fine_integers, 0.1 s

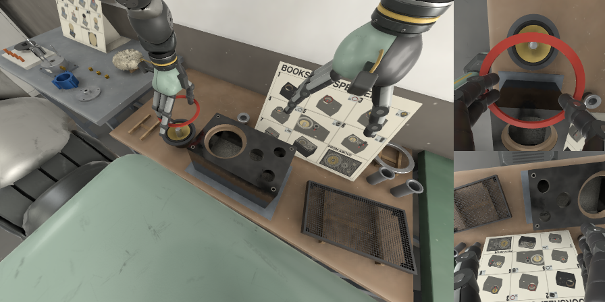R 411 -14 353, 0 0 -100, 0 100 0, 126, tips 0 -75 145, 23 74 147, 0 74 147, -23 74 147. L 358 357 220, 0 1 -100, 100 1 0, 78, tips 0 49 145, 23 -47 146, 0 -47 147, -23 -103 129. Base. Camera 112 37 586, 45 27 -85, 52 -85 0
41063,-1429,35323,3,-31398,39,12610,0,-7531,14509,2303,7363,14674,0,7363,14674,-2303,7363,14674,35750,35687,22009,-22059,-22311,-134,7760,0,4858,14474,2303,-4706,14639,0,-4672,14664,-2303,-10253,12922,0,0,0

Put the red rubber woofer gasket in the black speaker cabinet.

41063,-1389,35333,2,-31394,43,12610,0,-7528,14510,2303,7360,14675,0,7360,14675,-2303,7360,14675,36004,32051,21908,-22112,-22346,-63,9945,0,5951,14296,2303,-5156,14597,0,-5773,14563,-2303,-10290,12945,3,13,4
